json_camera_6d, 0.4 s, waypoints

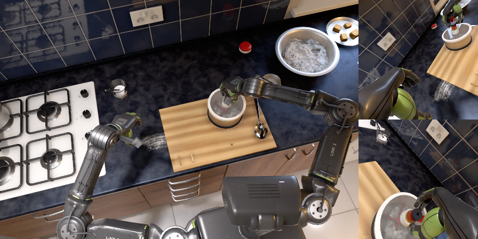R 211 -96 1273, 5 45 89, -52 -75 41, 38, tips 15 20 124, 23 73 126, 6 73 126, -10 40 65, -22 39 59. L -173 52 1129, 9 43 90, -28 88 -40, 73, tips 15 -2 125, 21 -90 125, 4 -91 125, -13 -91 121, -28 -90 109. Base. Camera 1263, -4 -45 -89
{"right": {"position": [0.211, -0.096, 1.273], "rotation": [-0.851, 0.487, -0.197, -0.523, -0.747, 0.411], "gripper": 0.038, "thumb": [0.015, 0.020, 0.124], "index": [0.023, 0.073, 0.126], "middle": [0.006, 0.073, 0.126], "ring": [-0.010, 0.040, 0.065], "little": [-0.022, 0.039, 0.059]}, "left": {"position": [-0.173, 0.052, 1.129], "rotation": [0.957, 0.215, -0.196, -0.278, 0.875, -0.395], "gripper": 0.073, "thumb": [0.015, -0.002, 0.125], "index": [0.021, -0.090, 0.125], "middle": [0.004, -0.091, 0.125], "ring": [-0.013, -0.091, 0.121], "little": [-0.028, -0.090, 0.109]}, "base": [0.000, 0.000, 0.000]}

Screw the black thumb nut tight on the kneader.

{"right": {"position": [0.211, -0.097, 1.273], "rotation": [-0.330, 0.849, -0.412, -0.943, -0.276, 0.187], "gripper": 0.038, "thumb": [0.015, 0.020, 0.124], "index": [0.024, 0.074, 0.126], "middle": [0.007, 0.074, 0.125], "ring": [-0.010, 0.040, 0.065], "little": [-0.021, 0.039, 0.060]}, "left": {"position": [-0.173, 0.052, 1.129], "rotation": [0.957, 0.215, -0.197, -0.278, 0.875, -0.397], "gripper": 0.073, "thumb": [0.015, -0.003, 0.124], "index": [0.021, -0.091, 0.125], "middle": [0.004, -0.090, 0.125], "ring": [-0.013, -0.091, 0.121], "little": [-0.028, -0.090, 0.108]}, "base": [0.000, 0.000, 0.000]}
